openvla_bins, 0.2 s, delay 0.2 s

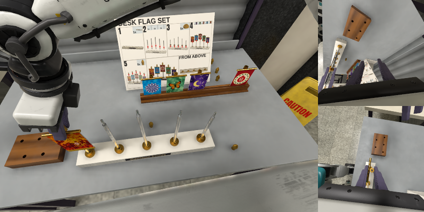R -237 58 361, -34 58 74, -14 -81 57, 22. L -472 -34 376, 45 2 89, -75 -54 38, 51. Base. Head -10 55. Camera 551, 0 -57 -82

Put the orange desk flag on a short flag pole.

128 129 131 128 128 128 0 128 128 128 128 128 128 101 128 128 128 128 128
